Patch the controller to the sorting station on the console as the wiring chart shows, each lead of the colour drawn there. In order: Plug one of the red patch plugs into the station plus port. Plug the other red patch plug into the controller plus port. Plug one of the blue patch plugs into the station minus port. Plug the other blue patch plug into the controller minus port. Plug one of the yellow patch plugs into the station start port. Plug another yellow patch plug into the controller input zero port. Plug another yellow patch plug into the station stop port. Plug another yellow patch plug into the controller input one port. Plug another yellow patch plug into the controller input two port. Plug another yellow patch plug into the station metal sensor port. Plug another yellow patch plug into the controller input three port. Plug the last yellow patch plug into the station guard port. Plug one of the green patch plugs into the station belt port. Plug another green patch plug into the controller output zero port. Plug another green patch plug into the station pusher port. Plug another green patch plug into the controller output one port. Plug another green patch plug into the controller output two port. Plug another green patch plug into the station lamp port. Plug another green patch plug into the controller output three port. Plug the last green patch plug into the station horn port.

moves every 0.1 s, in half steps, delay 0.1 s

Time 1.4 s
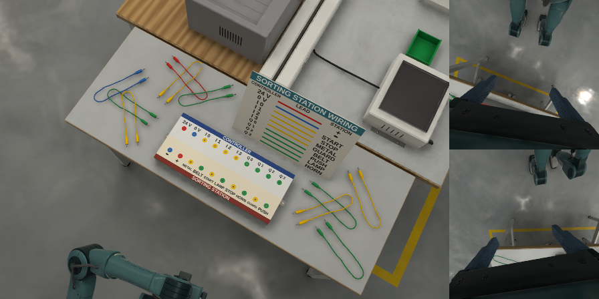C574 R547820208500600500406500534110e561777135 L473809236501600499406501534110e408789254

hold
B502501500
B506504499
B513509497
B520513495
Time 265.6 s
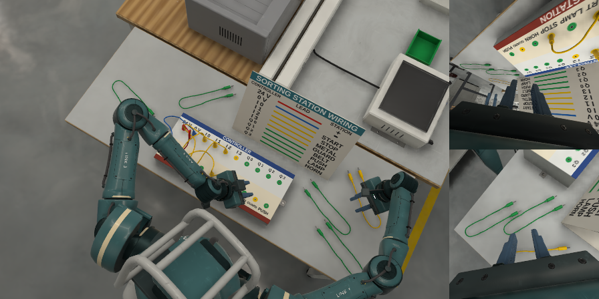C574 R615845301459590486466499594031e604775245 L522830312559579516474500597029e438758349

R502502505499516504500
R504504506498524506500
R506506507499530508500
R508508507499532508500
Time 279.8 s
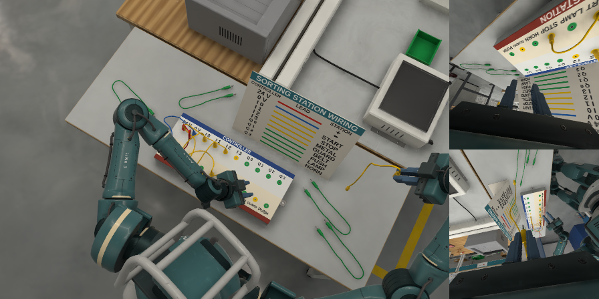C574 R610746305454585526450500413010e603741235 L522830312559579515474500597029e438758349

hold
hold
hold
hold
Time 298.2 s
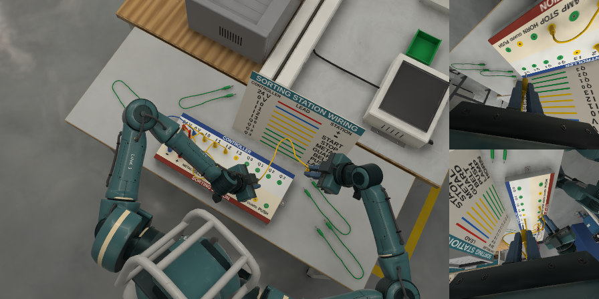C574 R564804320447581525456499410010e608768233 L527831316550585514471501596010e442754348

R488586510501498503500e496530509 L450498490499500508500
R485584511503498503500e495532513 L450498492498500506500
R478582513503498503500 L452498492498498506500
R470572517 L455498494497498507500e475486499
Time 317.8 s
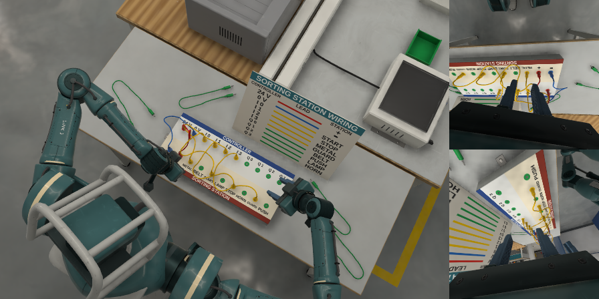C574 R543823313455577545429500429049e561768215 L462829332520597516433502574029e398758371

hold
hold
hold
hold
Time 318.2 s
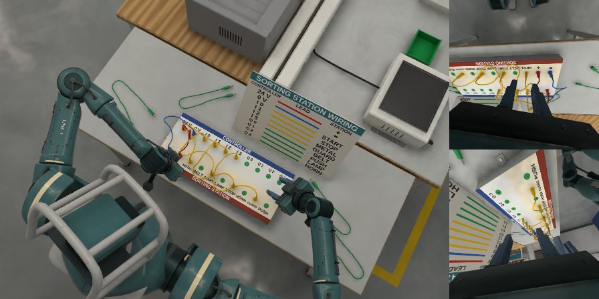C574 R543823313454577545429499429049e561768215 L463829332520597517432501574029e398758371

hold
hold
L492500503497498501504
L484502509494494504500
L472504517491488507500
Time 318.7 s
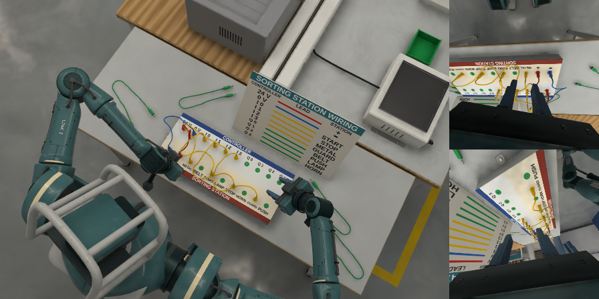C574 R543823313454577545429499429049e561768215 L462829332520597516432502573033e397758372

L460504526488482510497
L449504532484478513500
L444506534484476515507
L443508536481474516500
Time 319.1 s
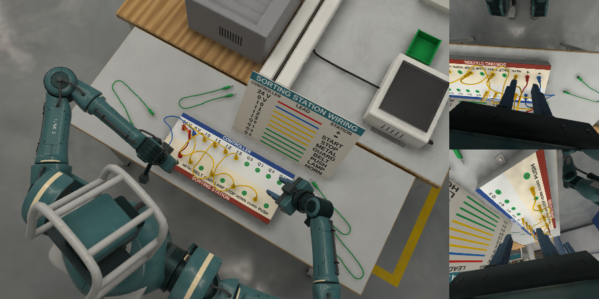C574 R543823313454577545429499429049e561768215 L454830337511599509423503564030e386759372

L443508538481474516500
L443508538480476514500e435502490
L445508537478476513500
L448504536479474511500
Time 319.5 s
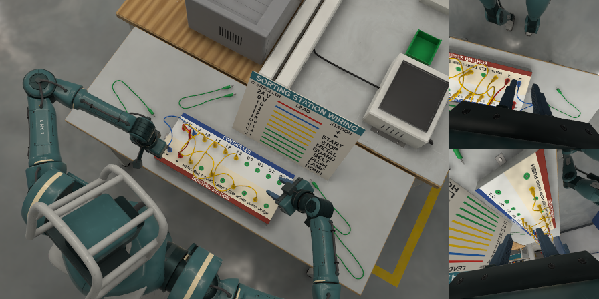C574 R543824314454577545429499429049e561768215 L441832345500600495412502548030e372760371

L446504535479474509500
L446506535477474509500
L449508532477476509500
L454512530478478507500
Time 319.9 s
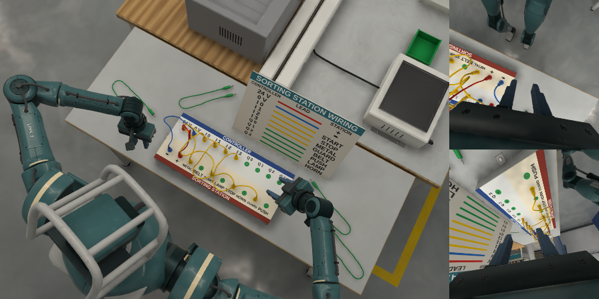C574 R543823313454577545429499429049e561768215 L430833353496597478404503529030e359762367

L463516531481478506500
L473524532481478506500e487508495
L482530532481480504500
L489532530484482503500
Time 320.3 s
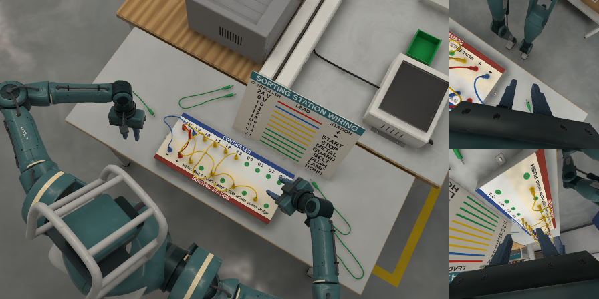C574 R543823313454577545429499429049e561768215 L421837360497592462401502512030e352765364

L489532528485482501500
L489532528485482501500
L491532531485482501500
L491532529485482501500
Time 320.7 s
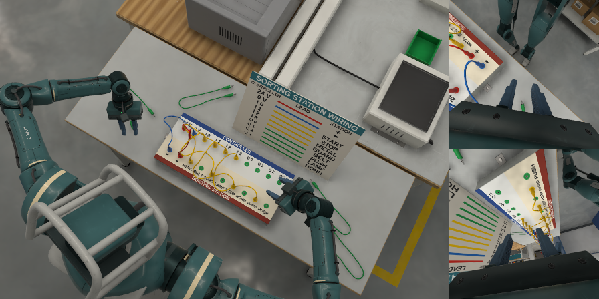C574 R543824313454577545429499429049e561768215 L418844366503587450400502498030e353769365

L491532529484482498500
L491532529484482498500
L492532531484482498500
L493534529484482496500
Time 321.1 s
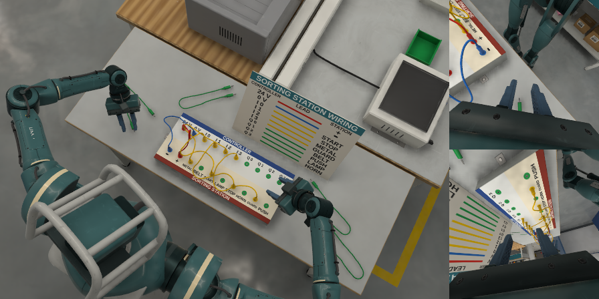C574 R543823313454577545429499429049e561768215 L416852374512579439402502483030e357776366

L494532528484484496500
L493532529486482497500
L492532531486482497500
L492530527487484495500
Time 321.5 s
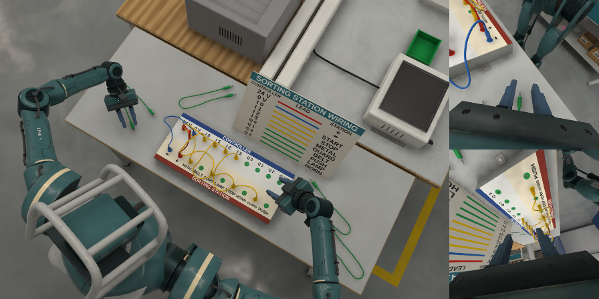C574 R543823313454577545429499429049e561768215 L414858380521572434404502471030e361781366

L494526521489486496500
L494518515492490499500
L496510509494494500500
L498504506
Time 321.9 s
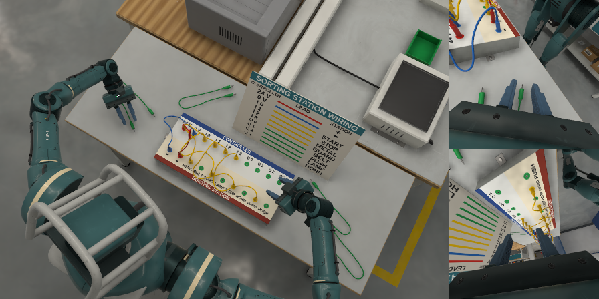C574 R543823314454577545429499429049e561768215 L413864385530565430408501461030e367788366

L499502502
hold
hold
hold
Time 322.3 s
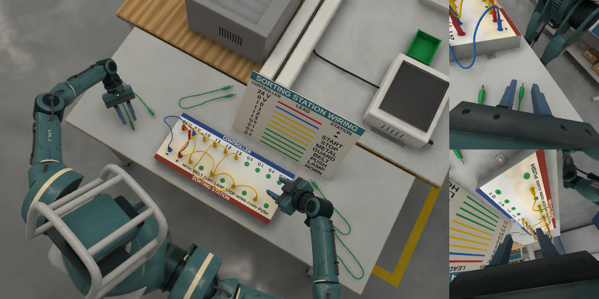C574 R543823314454577545429499429049e561768215 L413864385531564430408501460030e368789366

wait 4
L498516499
L496534499
L499546497
L500546500500502500500
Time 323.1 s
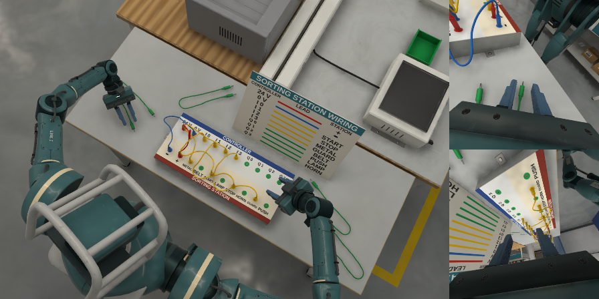C574 R543823313454577545429499429049e561768215 L412868385531564430408501460030e370791366

L500536500
L500522500
L500512500
hold
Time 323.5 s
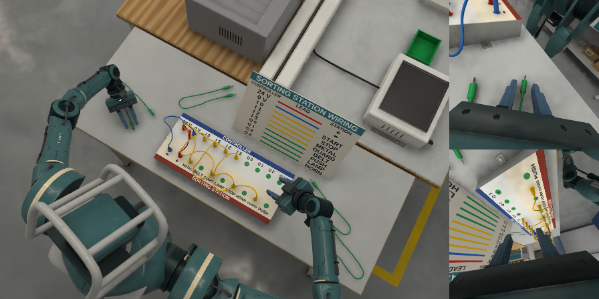C574 R543823313454577545429499429049e561768215 L412875385531563429408501461030e377798365

hold
hold
L500504500502500501469
hold
hold
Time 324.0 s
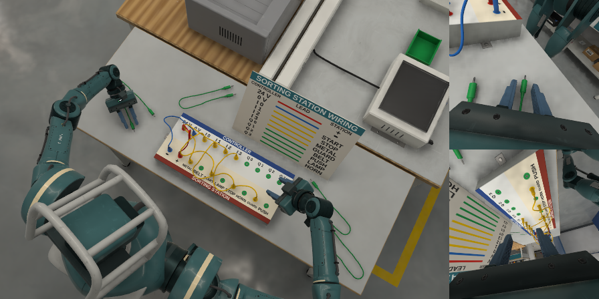C574 R543823313454577545429499429049e561768215 L412875385531564429408501461027e377798365

hold
hold
hold
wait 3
L499494502502500501500
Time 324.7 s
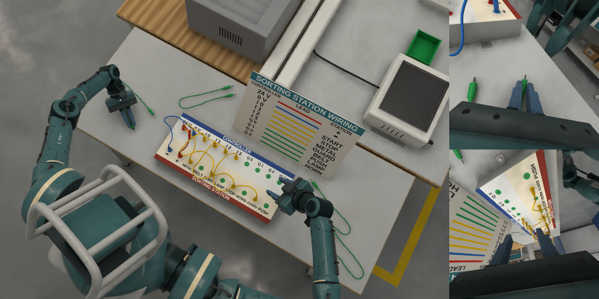C574 R543823313454577545429499429049e561768215 L412875385530564429408501461010e376797365

L499482504504502501500e479472509
L495462507506504502500e467456513
L491446507507506503500e457448512
L488432510512510502500e452440508
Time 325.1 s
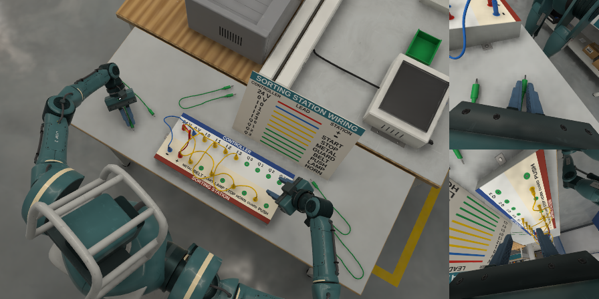C574 R543824314454577545429499429049e561768215 L412871386529566431407501463010e372792366

L489426513516514504500e456436505
L489422517519518505500e463436503
L489422517524522505500e466440500
L487424518526526505500e469444497
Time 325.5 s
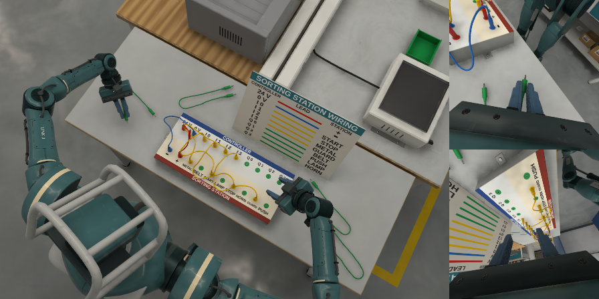C574 R543824314454577545429499429049e561768215 L409853389518576438403502474010e360775367

L484426520524526505500e474448495
L485424518525526503500
L487420517525526501500
L487424517525526501500
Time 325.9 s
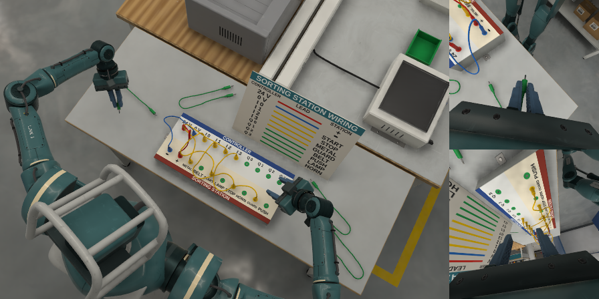C574 R543823314454577545429499429049e561768215 L406839392506586450400502492010e356767366

L487424518526526499500
L488424521527524497500
L488424521525524497500
L491422518525526497500e477470483
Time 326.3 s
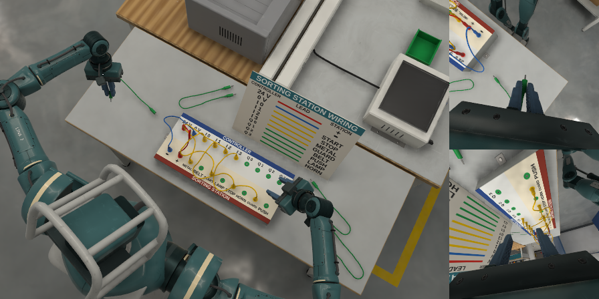C574 R543823314454577545429499429049e561768215 L403822396499595468401502511010e349760362

L494420511526526495500e475470482
L494412500526524493500
L493408489525524490500
L494406487525524490500
